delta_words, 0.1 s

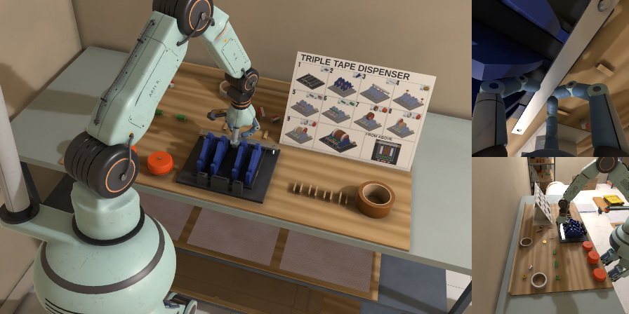R 44 989 1119, 1 100 7, 28 -7 96, 20, tips 0 -25 133, 8 10 130, -11 10 129. Base. Camera 1035, 2 69 72, 100 -3 0

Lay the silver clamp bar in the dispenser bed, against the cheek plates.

R down 2 close 15t500509495i498494496m502495497 B500500500
